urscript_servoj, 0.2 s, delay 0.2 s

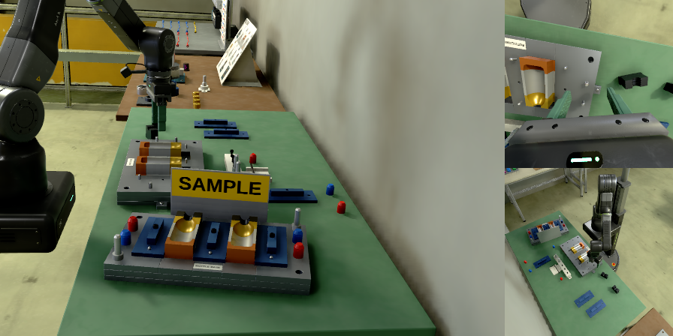R joints -56 35 96 -1 49 -138, 365 330 948, 1 -1 -100, -25 97 -1, 68. Torso joints 487. Base. Camera 423 -1146 1412, 13 92 -37, 99 -12 6
servoj([-0.9738, 0.6159, 1.6788, -0.0130, 0.8511, -2.4072])
rq_move(98)
set_torso([0.487])
set_base([0.000, 0.000, 0.0000])

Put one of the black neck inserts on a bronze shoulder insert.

servoj([-1.1014, 0.7459, 1.5113, 0.0000, 0.8784, -2.3830])
set_base([0.000, 0.000, 0.0001])
